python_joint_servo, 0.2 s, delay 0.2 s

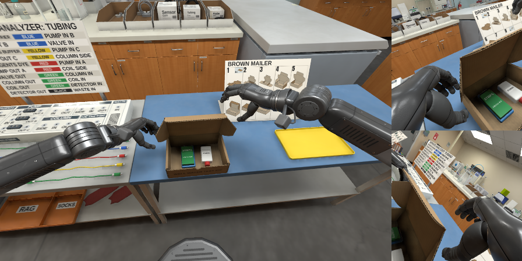R joints 60 63 -57 115 81 -31 0, 499 -150 1046, 33 40 -85, 60 61 52, 71, tips 15 5 125, 21 91 125, 4 90 125, -12 91 121, -27 90 109. L joints 56 60 -66 124 45 -43 66, 455 125 955, 10 -47 -88, -96 19 -21, 41, tips 15 -19 125, 21 -75 125, 4 -75 125, -13 -76 121, -27 -77 110. Torso joints 308. Base. Head -3 46. Camera 86 -4 1398, 67 -3 -74, -5 -100 0
right.servo_j([1.053, 1.098, -0.997, 2.003, 1.411, -0.546, 0.008])
right.gripper.move(0.071)
right.move_thumb(0.015, 0.005, 0.125)
right.move_index(0.021, 0.091, 0.125)
right.move_middle(0.004, 0.090, 0.125)
right.move_ring(-0.012, 0.091, 0.121)
right.move_little(-0.027, 0.090, 0.109)
left.servo_j([0.984, 1.055, -1.158, 2.158, 0.777, -0.757, 1.152])
left.gripper.move(0.041)
left.move_thumb(0.015, -0.019, 0.125)
left.move_index(0.021, -0.075, 0.125)
left.move_middle(0.004, -0.075, 0.125)
left.move_ring(-0.013, -0.076, 0.121)
left.move_little(-0.027, -0.077, 0.110)
torso.move(0.308)
base.move(0.000, 0.000, 0.000)
head.move(-0.050, 0.801)

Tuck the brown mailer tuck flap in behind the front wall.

right.servo_j([0.891, 1.048, -0.838, 1.809, 2.042, -0.594, -0.809])
right.move_thumb(0.015, 0.004, 0.125)
right.move_index(0.021, 0.090, 0.125)
right.move_ring(-0.012, 0.090, 0.121)
right.move_little(-0.028, 0.093, 0.108)
left.gripper.move(0.042)
left.move_thumb(0.015, -0.018, 0.125)
left.move_index(0.021, -0.074, 0.126)
head.move(-0.052, 0.800)
